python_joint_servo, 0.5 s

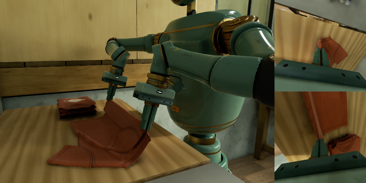R joints 102 56 -107 140 -147 94 -29, 391 -205 897, 29 0 -96, 96 0 29, 4. L joints 69 53 -71 141 98 -120 31, 390 197 901, 29 1 -96, 96 0 29, 4. Torso joints 279. Base. Camera 623 689 1111, -38 -90 -19, -92 39 -1
right.servo_j([1.774, 0.975, -1.868, 2.452, -2.565, 1.640, -0.509])
right.gripper.move(0.004)
left.servo_j([1.212, 0.930, -1.242, 2.454, 1.710, -2.102, 0.549])
left.gripper.move(0.004)
torso.move(0.279)
base.move(0.000, 0.000, 0.000)

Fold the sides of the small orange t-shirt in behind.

right.servo_j([1.702, 0.968, -1.907, 2.463, -2.612, 1.623, -0.470])
right.gripper.move(0.005)
left.servo_j([1.133, 0.940, -1.281, 2.470, 1.640, -2.070, 0.548])
left.gripper.move(0.005)
